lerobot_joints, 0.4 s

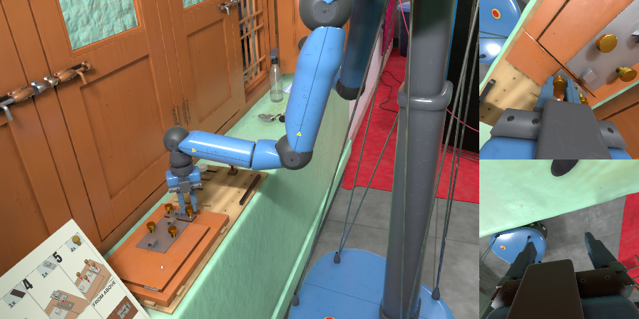R joints 42 9 103 0 -112 -41, 379 -481 133, 0 0 -100, 0 -100 0, 94. L joints 16 7 95 0 -102 113, 463 323 76, 0 0 -100, 78 63 0, 23. Torso joints 662. Base. Camera -229 1166 791, 45 -76 -47, -88 -47 -9
{"right_j1.pos": 41.6, "right_j2.pos": 8.7, "right_j3.pos": 103.1, "right_j4.pos": 0.1, "right_j5.pos": -111.7, "right_j6.pos": -41.5, "right_grip.pos": 100, "left_j1.pos": 15.8, "left_j2.pos": 6.7, "left_j3.pos": 95.2, "left_j4.pos": 0.3, "left_j5.pos": -101.8, "left_j6.pos": 113.3, "left_grip.pos": 25, "t1.pos": 662.1, "forward.pos": 0.0, "left.pos": 0.0, "turn_left.pos": 0.0}

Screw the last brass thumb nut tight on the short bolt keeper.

{"right_j1.pos": 41.6, "right_j2.pos": 8.7, "right_j3.pos": 103.1, "right_j4.pos": 0.0, "right_j5.pos": -111.8, "right_j6.pos": -41.4, "right_grip.pos": 100, "left_j1.pos": 15.7, "left_j2.pos": 6.8, "left_j3.pos": 94.6, "left_j4.pos": 0.2, "left_j5.pos": -101.6, "left_j6.pos": 60.8, "left_grip.pos": 0, "t1.pos": 661.8, "forward.pos": -0.1, "left.pos": 0.0, "turn_left.pos": 0.0}
